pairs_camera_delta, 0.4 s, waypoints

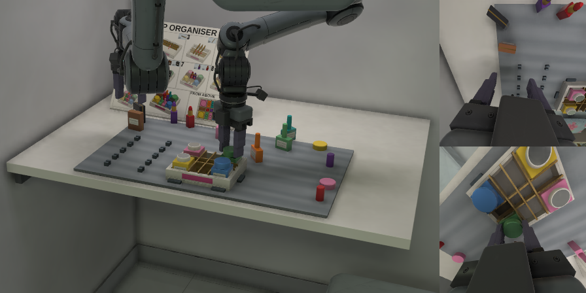R 30 7 1722, -3 92 40, -70 -30 65, 40. L -249 -140 1884, -3 92 40, 87 22 -44, 66. Base. Camera 767, 3 -92 -40

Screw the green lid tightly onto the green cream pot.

R: position x=+0 y=+1 z=+0 rotation rx=-0.4 ry=+14.1 rz=+6.2 grip=-8 | L: position x=+0 y=+0 z=+0 | base forward=+0 left=+0 turn_left=+0.0
